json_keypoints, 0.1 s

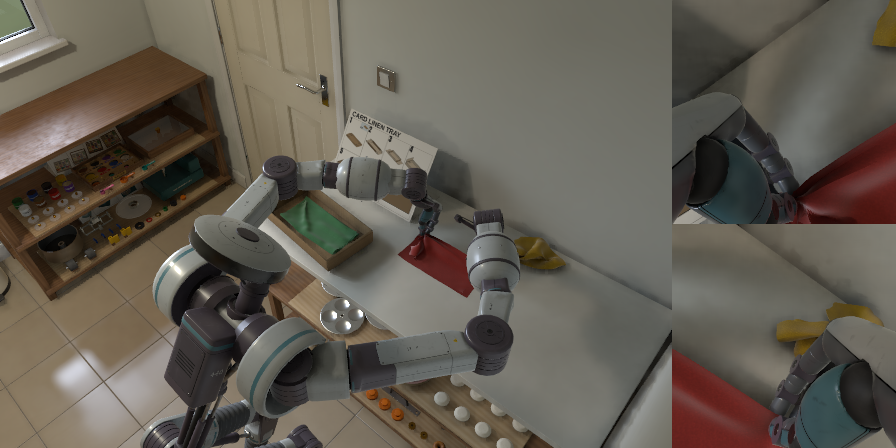R 898 -232 850, -28 -1 -96, 96 3 -28, 0, tips 23 51 151, 30 70 153, 6 70 153. L 889 7 849, -28 -1 -96, -96 -3 28, 0, tips 21 -51 151, 30 -68 154, 6 -67 153. Base. Camera -260 -816 2293, 47 53 -71, 71 -70 -6
{"right": {"points": [930.9, -230.3, 964.9, 888.0, -232.2, 852.4, 907.2, -231.6, 846.8], "thumb": [23.1, 50.9, 151.0], "index": [30.1, 70.3, 153.5], "middle": [6.4, 70.2, 153.3]}, "left": {"points": [922.6, 8.2, 964.2, 879.2, 7.1, 851.9, 898.3, 7.7, 846.2], "thumb": [20.5, -50.8, 151.3], "index": [30.2, -67.7, 153.8], "middle": [6.2, -66.8, 152.8]}, "base": [0.0, 0.0, 0.000]}

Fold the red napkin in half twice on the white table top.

{"right": {"points": [937.7, -229.8, 955.0, 895.0, -231.8, 842.4, 914.7, -231.2, 836.8], "thumb": [22.8, 59.8, 147.9], "index": [29.7, 62.1, 150.5], "middle": [6.5, 67.3, 152.1]}, "left": {"points": [930.4, 9.2, 953.2, 887.2, 8.2, 840.9, 906.4, 8.8, 835.3], "thumb": [23.1, -60.3, 147.9], "index": [29.4, -59.5, 150.5], "middle": [6.5, -65.0, 152.2]}, "base": [-0.1, 0.0, 0.000]}
